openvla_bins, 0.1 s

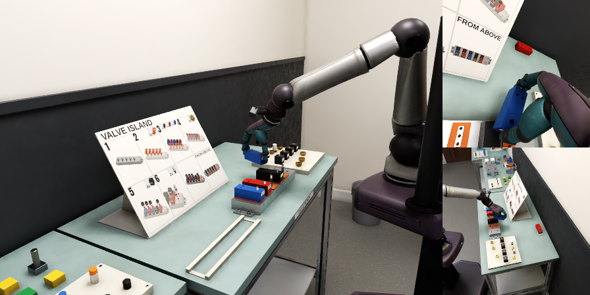R 118 23 1152, 3 95 30, -59 -23 78, 79, tips 15 0 125, 24 93 125, 6 94 125, -10 42 56, -22 41 51. Base. Camera 472, -3 -96 -29

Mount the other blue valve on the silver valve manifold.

130 132 114 128 111 123 171 128 128 128 128 128 128 128 128 128 128 128 128 128 128 128 128 128 128
